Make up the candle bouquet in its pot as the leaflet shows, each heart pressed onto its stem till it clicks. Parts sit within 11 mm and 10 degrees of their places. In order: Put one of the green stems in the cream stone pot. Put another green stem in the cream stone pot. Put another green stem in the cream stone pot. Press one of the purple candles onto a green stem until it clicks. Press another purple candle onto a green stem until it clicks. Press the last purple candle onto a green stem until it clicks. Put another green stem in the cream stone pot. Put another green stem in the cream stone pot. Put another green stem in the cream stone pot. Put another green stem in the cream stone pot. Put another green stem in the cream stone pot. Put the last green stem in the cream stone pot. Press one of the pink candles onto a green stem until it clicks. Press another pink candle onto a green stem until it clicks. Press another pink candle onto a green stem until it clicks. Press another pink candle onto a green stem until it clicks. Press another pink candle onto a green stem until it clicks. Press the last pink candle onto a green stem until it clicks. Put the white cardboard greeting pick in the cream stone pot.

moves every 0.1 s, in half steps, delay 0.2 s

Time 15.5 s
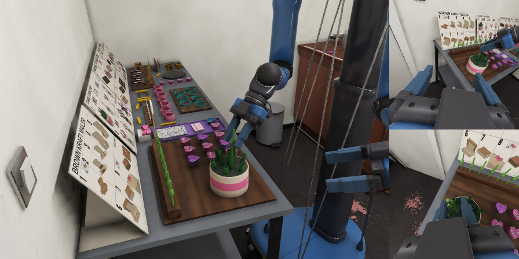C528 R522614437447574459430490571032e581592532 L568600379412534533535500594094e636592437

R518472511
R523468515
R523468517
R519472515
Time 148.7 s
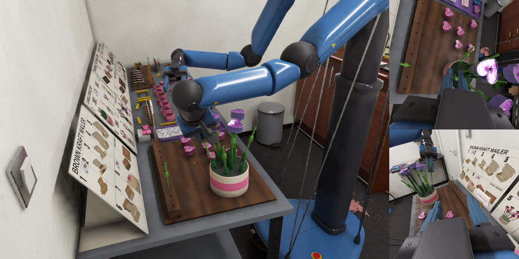C528 R474600522493529405400501508057e559585571 L501611442513581557594471520011e567555439

hold
L500500500
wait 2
L500502500
L500506500
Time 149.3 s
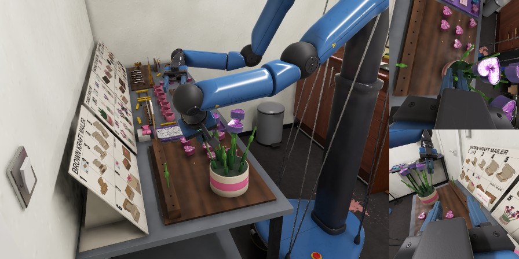C528 R474600522493529405400501508057e559585571 L502612442514581557594471519011e567555439

L502512500
L504516500
L506518502
L506518502
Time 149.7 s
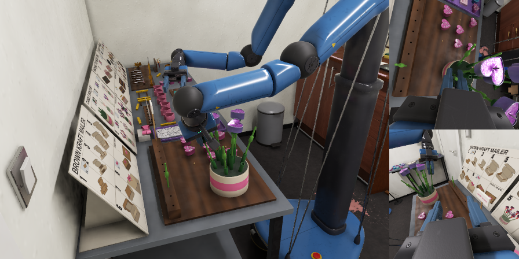C528 R474600522493529405400501508057e559585571 L502615442514581557594471519011e567554439

L506518502
L506516502
L506516502
L504514502
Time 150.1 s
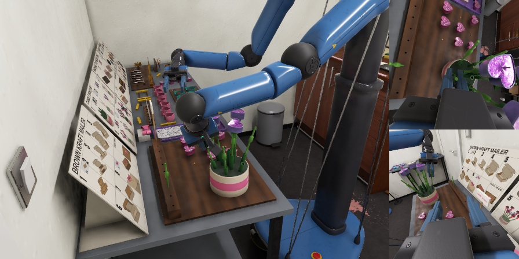C528 R474600522493529405400501508057e559585571 L503619443514581557594470519011e568556439

hold
L502502500
hold
hold
L502502500500500500515
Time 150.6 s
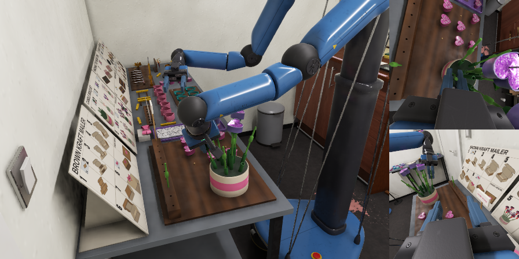C528 R474600522493529405400500508057e559585571 L504621443513581557594471520011e568556439

hold
hold
hold
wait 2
L500496498
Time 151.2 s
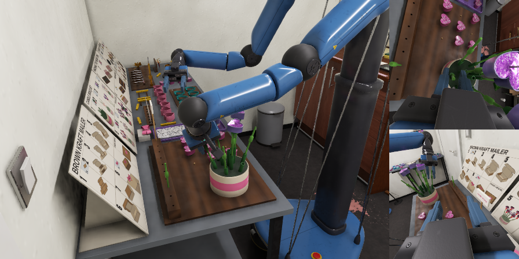C528 R474600522493529405400501508057e559585571 L504621443513581557594471520026e568556439

L498492496
L498482490
L495474482
L495470478
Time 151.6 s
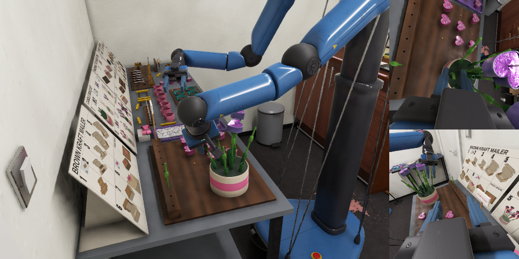C528 R474600522493529405400501508057e559585571 L503619442513581557594471520026e568555439

L495468478
L495472482
L498480486
L500488492
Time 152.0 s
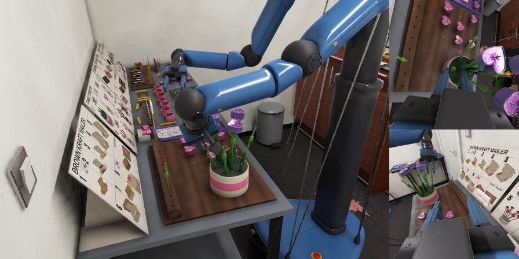C528 R474600522493529405400501508057e559585571 L502613437513581557594471520026e566552436

hold
hold
hold
L498500494498498500500
L496502486494496500500
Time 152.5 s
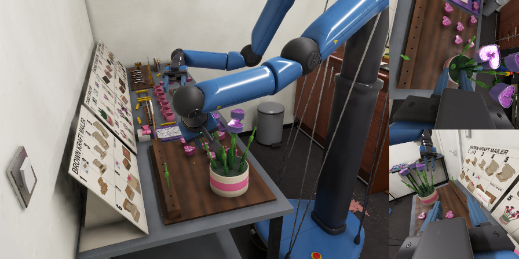C528 R474600522493529405400501508057e559585571 L502611436513581557594471520026e566551435

L491504478492492500500
L485506471490488500500
L481508467488482500500
L477508467484478501500
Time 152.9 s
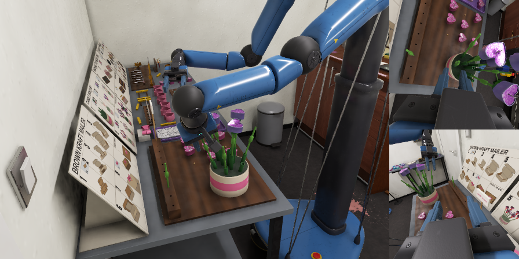C528 R474600522493529405400500508057e559585571 L500612431510584553592472527026e565549434

L473508473482478501500
L469506483484476501500
L470508493484474501500
L470508499484472503500
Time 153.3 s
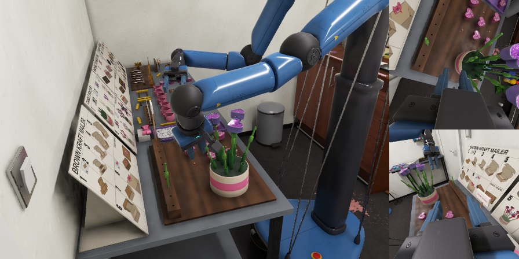C528 R474600522493529405400500508057e559585571 L494614425502590544586476545026e564547433

L470508507486472504500
L468508511488474504500
L469510515490472504500
L469510519490472506500
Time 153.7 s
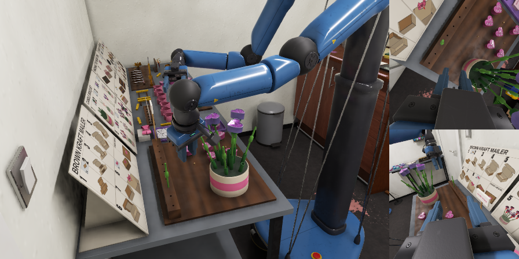C528 R474600522493529405400501508057e559585571 L487616427491594533575484564026e565552438

L471512521490472508500
L471510521492472508500
L471512519492474508500
L473512515494476510500
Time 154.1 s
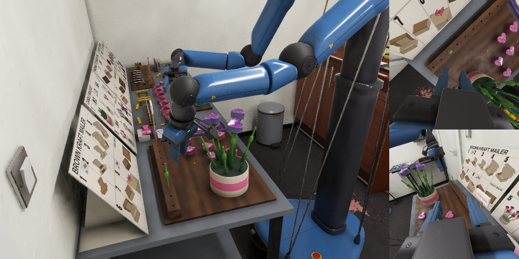C528 R474600522493529405400501508057e559585571 L480619431480595524559492580026e567557443

L476510513496480510500
L480508509496484508500
L488506506498488506500
L492504504498492504500
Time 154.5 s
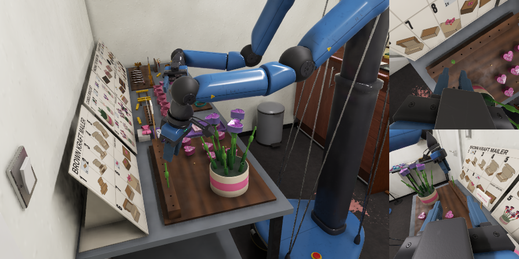C528 R474600522493529405400501508057e559585571 L475621434471594516546499589026e568560447

hold
hold
hold
hold
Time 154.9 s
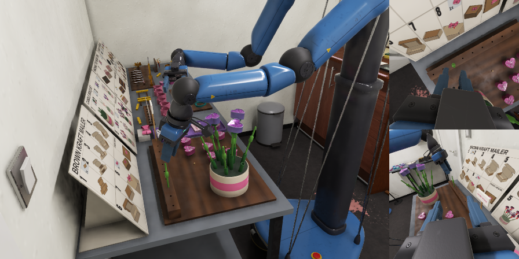C528 R474600522493529405400501508057e559585571 L474621434469594514543501590026e569560448

hold
R500510500e500510500 L500510500e500510500
R500526500e500526500 L500526500e500526500
R500538500e500538500 L500538500e500538500
R500538500e500540500 L500538500e500540500
R500528500e500532500 L500528500e500532500
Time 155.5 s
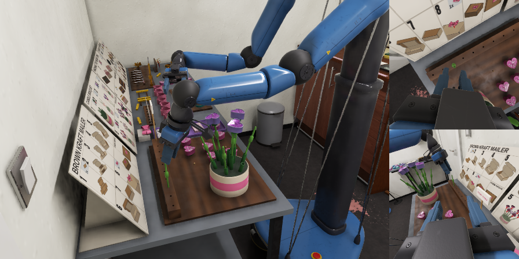C528 R475605522493529405400500508057e559590571 L474626434469594514543501590026e569565448

R502514500e500516500 L500514500e500516500
R502502500
hold
hold
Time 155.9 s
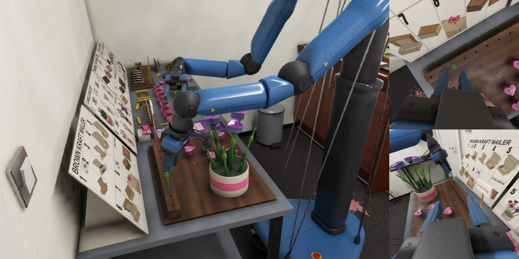C528 R474610522493529405400501508057e559594571 L473631434469594514543500590026e569570448

hold
L498506500
L496514502
L492522504
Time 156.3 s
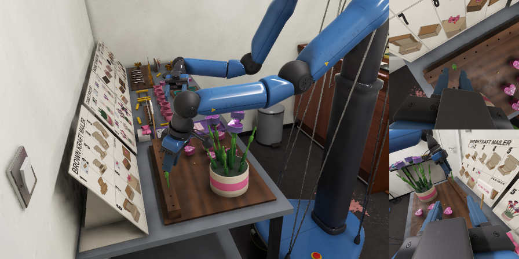C528 R475610522493529405400500508057e559594571 L474631434469594514543501590026e568569448

L490530506
L490532506
L490530504
L492524504
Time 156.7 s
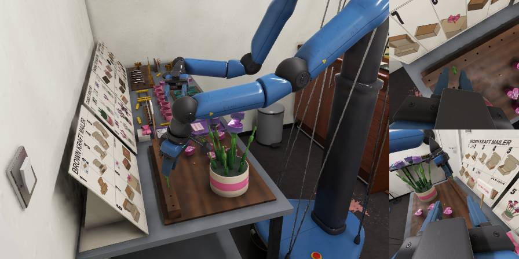C528 R475610522493529405400500508057e559594571 L472637435469594515543500590026e565565448

L494516502
hold
L500500500
L502500502
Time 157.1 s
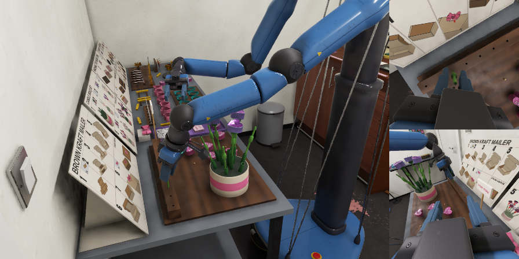C528 R474610522493529405400501508057e559594571 L470642436469594514543500590026e561559447

L502500502500500500495
hold
hold
hold
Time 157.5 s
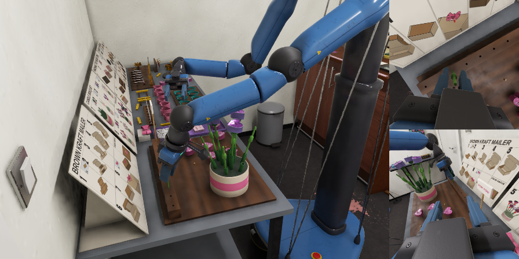C528 R475610522493529405400500508057e559594571 L470642436469594514543501590026e561560447

hold
L500498500500500500495
hold
L500500500500500500495
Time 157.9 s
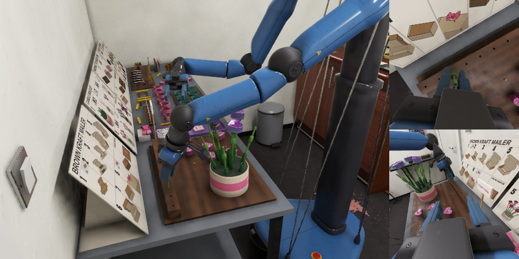C528 R474610522493529405400501508057e559594571 L470642436469594514543500590016e561559447

hold
L502500500500500500497
hold
L500500500500500500497
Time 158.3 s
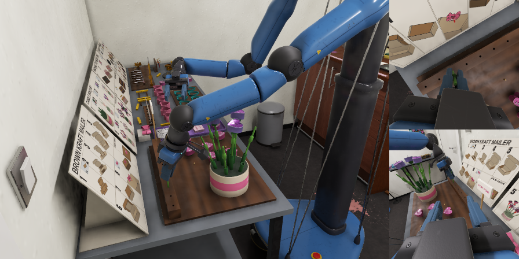C528 R475610522493529405400500508057e559594571 L470641436469594514543500590011e561559447

hold
hold
L500492500
L500482500
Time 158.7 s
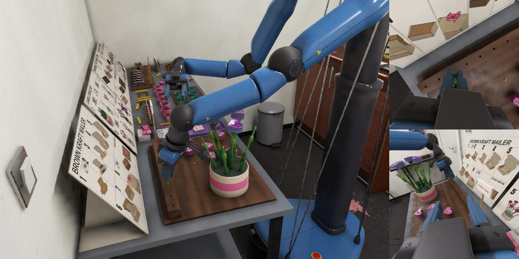C528 R475610522493529405400500508057e559594571 L470641436469594514543501590011e561559447

L500470500
L502460500
L500456500
L500456498
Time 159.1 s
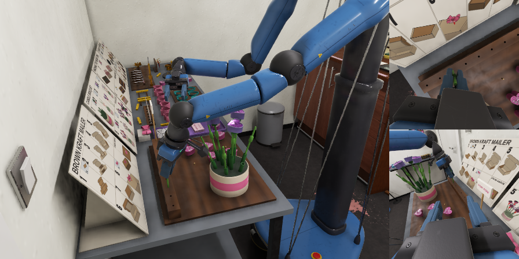C528 R474610522493529405400501508057e559594571 L470637436469594514543500590011e564564448

L506452492502498498500
L513450482
L527454465504498498500
L542460451504496496500
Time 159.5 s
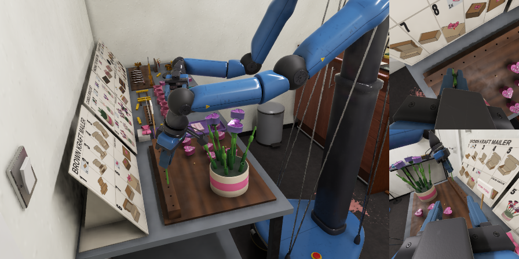C528 R474610522493529404400501508057e559594571 L471626435469594515542500591011e566567447

L552466448504496498500
L558472452504496500500
L563480456506496502500
L567484460506498502500
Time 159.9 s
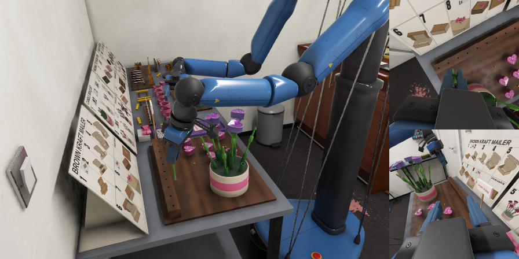C528 R474610522493529405400501508057e559594571 L480618424470594516540497592011e574573443

L569490464504498504500
L571492468504498504500
L573494475506498506500
L573496479506498508500
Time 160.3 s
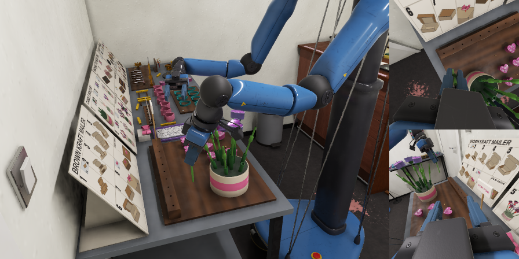C528 R474610522493529404400501508057e559594571 L495615416467593519538495592011e585581440

L576498487506500508500
L578498497506500508500
L576496507506498510500
L575496517506498510500
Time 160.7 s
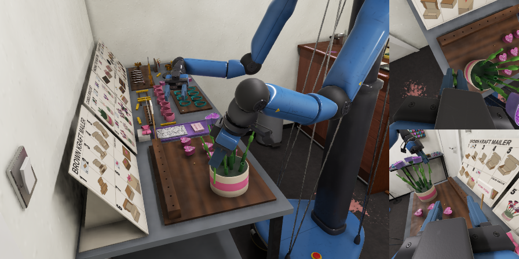C528 R475610522493529405400501508057e559594571 L512613412461589523537493593011e599590441

L569494534508498510500
L562492546508498510500
L546490556508498508500
L532488561508496506500
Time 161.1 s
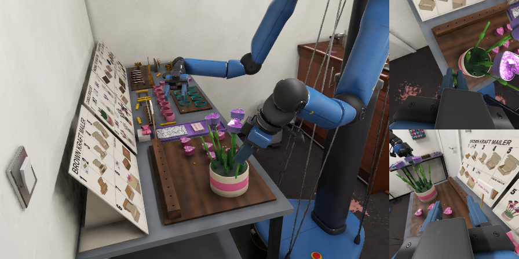C528 R475610522493529405400501508057e559594571 L528612417454585526536491593011e613597448

L518492555506498504500
L510498544504500502500
L501506526502500502500
L496512510
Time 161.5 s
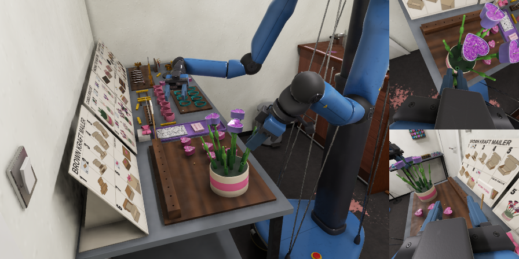C528 R475610522493529404400500508057e559594571 L535610429450581529534488593011e621600455

hold
hold
hold
L500500500
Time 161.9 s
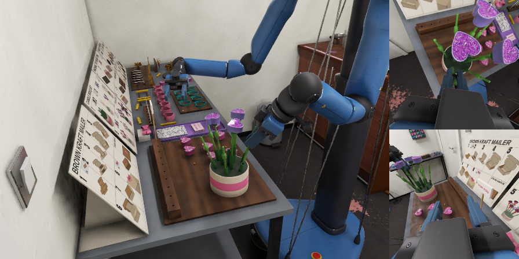C528 R474610522493529405400501508057e559594571 L534612431449581530534488593011e622600457

hold
L500504500
L500506500
L498508500
L498508502
L498512504
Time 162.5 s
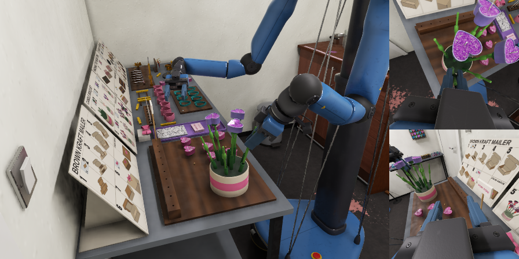C528 R475610522493529405400501508057e559594571 L534613431449581530534487593011e622600457

L498516504
L496518504
L496518504
L498518502
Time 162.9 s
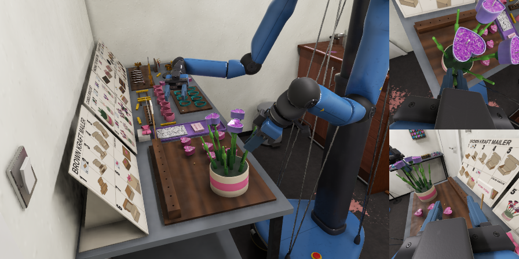C528 R475610522493529405400501508057e559594571 L533616432449581530535488593011e623601458

L498516502
L496516504
L496514504
hold
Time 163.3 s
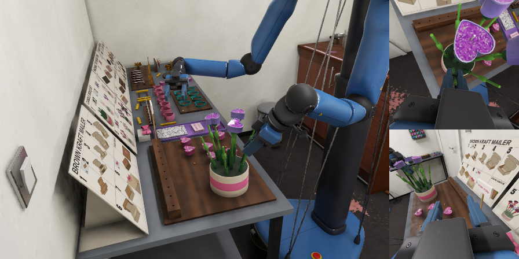C528 R475610522493529405400500508057e559594571 L533620433449581530534488593011e624601459

L500504500
hold
hold
L500504500500500498515
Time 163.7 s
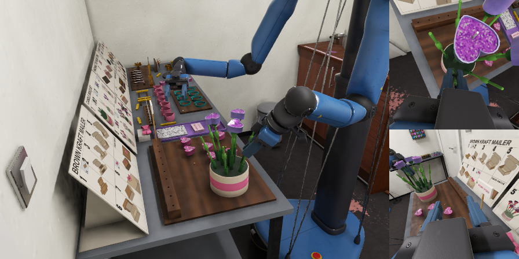C528 R475610522493529405400500508057e559594571 L532621433449581530534488593011e624601459

hold
hold
L500504500500500500500
hold
hold
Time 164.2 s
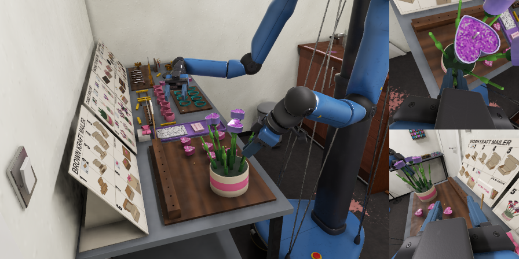C528 R475610522493529405400500508057e559594571 L532621433449581530534487593023e624601459

L502494500
L506488498
L512482494
L516474491
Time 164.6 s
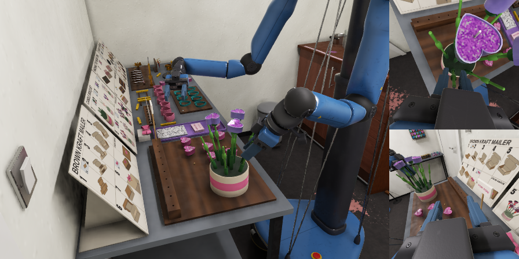C528 R474610522493529405400501508057e559594571 L533621433449581530534487593026e624601459

L518474489
L514480492
L508488496
hold
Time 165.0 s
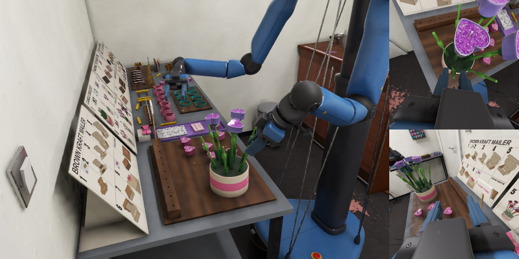C528 R475610522493529405400500508057e559594571 L536616431449581530534487593026e624601458

hold
hold
R500494500 L500494502
R500482500e498482500 L500480500e500482500
R500466500e500464500 L500466500e500464500
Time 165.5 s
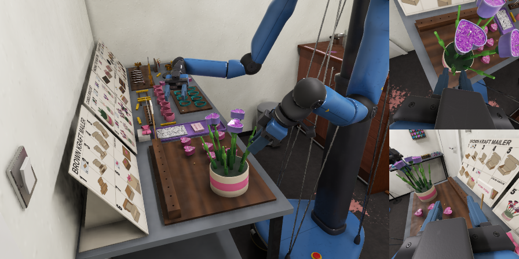C528 R474610522493529405400501508057e559594571 L536615431449581530534487593026e624601458

R502456500e500456500 L502458500e500458500
R502458502e500460500 L502460502e500460500
R502468502e500464500 L500468500e500464500
R500484500e500480500 L500484500e500480500
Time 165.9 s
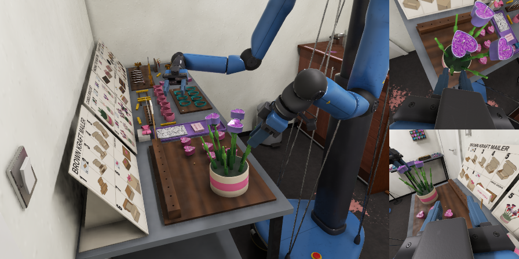C528 R475602522493529405400500508057e559586571 L536607431449581530534487593026e624592458

hold
hold
hold
hold
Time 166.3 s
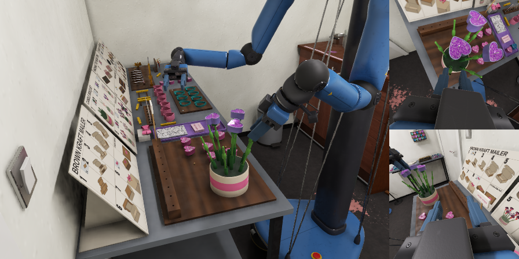C528 R475599522493529405400501508057e559583571 L537604431449581530534487593026e624590458

L504496502500496498500
L510492506500494496500
L514490512500490496500
L518488513498484494531
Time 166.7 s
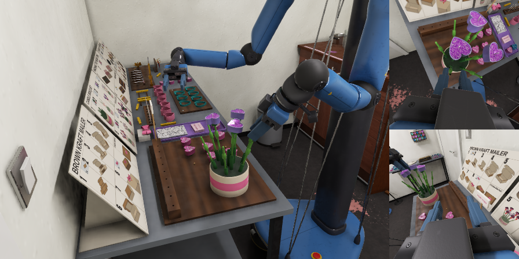C528 R474599522493529405400501508057e559583571 L537603431450581529533487594026e624590458

L527486517498478490500
L531484521500474490500
L529488525500472490500
L525492527500470490500
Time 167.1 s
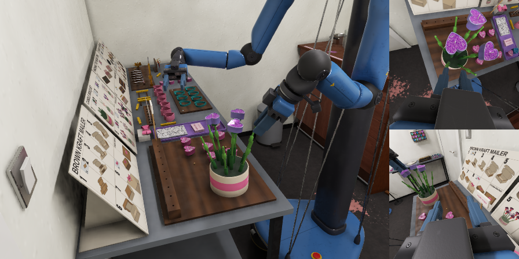C528 R474599522493529405400501508057e559583571 L542601434451585521518487597026e629591462

L521496527500470490500
L519502529500470490500
L517506529500470490500
L513508530500470492500
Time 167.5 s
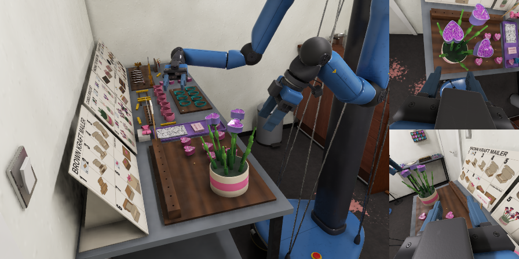C528 R475599522493529405400500508057e559583571 L547599440454588509494487599057e635591466

L509510532500470492500
L505512532500470492500
L503516532500470494500
L499520532500470494500
